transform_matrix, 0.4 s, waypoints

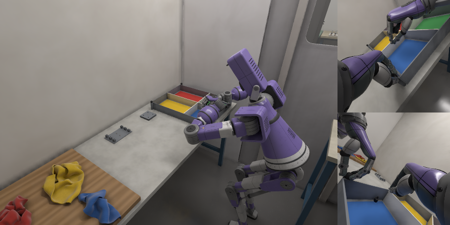R 507 -108 921, 47 54 -69, 45 53 72, 0, tips 14 43 124, 17 52 125, 7 45 63, -10 43 55. L 418 -8 884, 5 -2 -100, -92 39 -5, 10, tips 15 -35 124, 20 -59 124, 3 -61 126, -13 -54 122. Base. Camera -117 1202 1760, 50 -69 -52, -82 -58 -2
right matrix: -0.754 0.453 0.475 0.507 0.656 0.527 0.540 -0.108 -0.005 0.719 -0.695 0.921; gripper: 0.000; thumb: 0.014 0.043 0.124; index: 0.017 0.052 0.125; middle: 0.007 0.045 0.063; ring: -0.010 0.043 0.055
left matrix: -0.390 -0.920 0.048 0.418 -0.921 0.389 -0.022 -0.008 0.002 -0.053 -0.999 0.884; gripper: 0.010; thumb: 0.015 -0.035 0.124; index: 0.020 -0.059 0.124; middle: 0.003 -0.061 0.126; ring: -0.013 -0.054 0.122
base: 0.000 0.000 0.000

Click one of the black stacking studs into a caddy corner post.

right thumb: 0.017 0.058 0.118; index: 0.020 0.035 0.118
left matrix: -0.386 -0.921 0.052 0.419 -0.922 0.386 -0.022 -0.009 0.001 -0.057 -0.998 0.884; thumb: 0.015 -0.034 0.124; index: 0.021 -0.060 0.124; middle: 0.003 -0.062 0.126
